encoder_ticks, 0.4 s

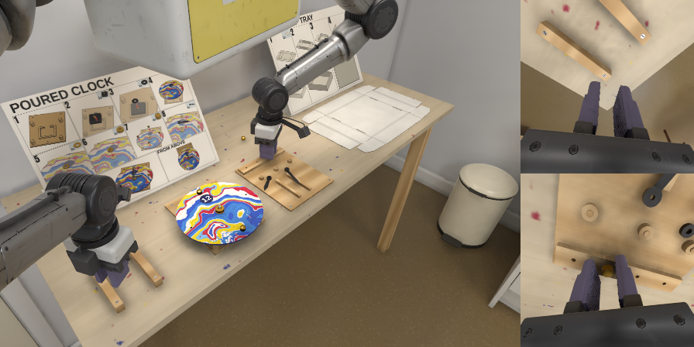R joints -37 51 -43 126 3 -66 44, 41 -261 31, 0 0 -100, -29 96 0, 22. L joints -49 56 -37 138 0 -69 -10, 19 271 95, 0 0 -100, -96 -29 0, 20. Torso joints 542. Base. Camera -399 448 624, 43 -65 -63, -83 -56 1
1625,2626,1557,3478,2078,1297,2554,22,1496,2684,1631,3613,2043,1259,1940,20,542,0,0,2048

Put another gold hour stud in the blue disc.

1625,2627,1557,3478,2078,1297,2554,0,1496,2684,1631,3613,2043,1260,1940,20,542,0,0,2048
